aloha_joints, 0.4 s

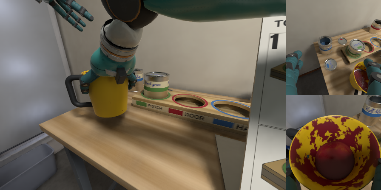R joints 92 12 -75 96 44 -56 145, 405 272 121, 39 64 -66, 86 -51 0, 114, tips 0 -62 147, 12 74 145, -12 64 147. L joints 20 77 28 106 -88 78 -95, 476 430 314, 72 -34 -61, -43 -91 0, 126, tips 0 75 145, 12 -74 147, -12 -74 147. Torso joints 481. Base. Head 28 22. Camera 190 44 213, 82 44 -37, 47 -88 0
[0.350, 1.352, 0.487, 1.851, -1.531, 1.363, -1.656, 1.00, 0.000, 0.075, 0.145, 0.012, -0.074, 0.147, -0.012, -0.074, 0.147, 1.604, 0.206, -1.313, 1.669, 0.764, -0.978, 2.523, 0.90, 0.000, -0.062, 0.147, 0.012, 0.074, 0.145, -0.012, 0.064, 0.147, 0.481, 0.000, 0.000, 0.000, 0.490, 0.384]

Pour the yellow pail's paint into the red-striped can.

[0.349, 1.352, 0.485, 1.852, -1.532, 1.363, -1.655, 1.00, 0.000, 0.075, 0.145, 0.012, -0.074, 0.147, -0.012, -0.074, 0.147, 1.664, 0.379, -1.200, 1.804, 0.889, -1.080, 2.561, 0.78, 0.000, -0.031, 0.146, 0.012, 0.065, 0.148, -0.012, 0.035, 0.148, 0.481, 0.000, 0.000, 0.000, 0.490, 0.384]
